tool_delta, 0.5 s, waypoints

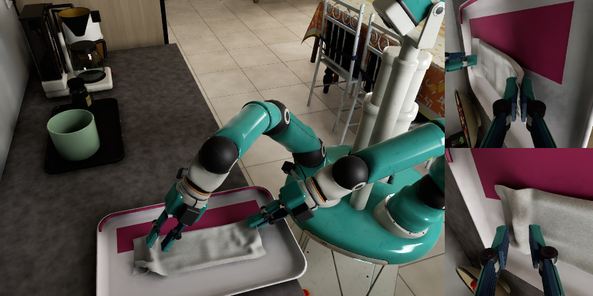R -137 613 455, -55 80 -25, 81 58 10, 24. L 69 628 516, -83 55 -10, 54 84 11, 3. Camera 659, 0 63 78, 100 1 0

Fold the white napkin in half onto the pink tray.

R496486447500500500500 L500500500500500500497
